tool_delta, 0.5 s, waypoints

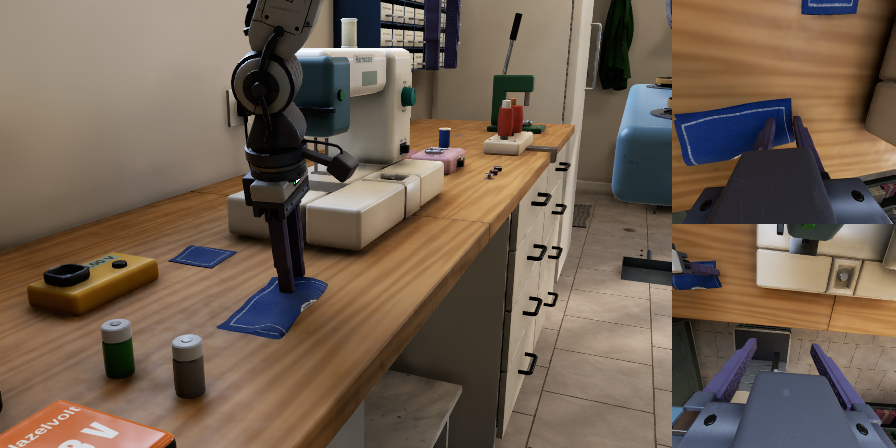R 147 13 894, 0 100 0, 42 0 91, 80. L -57 266 726, 6 98 20, 30 -21 93, 26. Camera 285, 0 27 96, 100 1 0

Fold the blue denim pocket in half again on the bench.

R500500500 L500493500473500500493
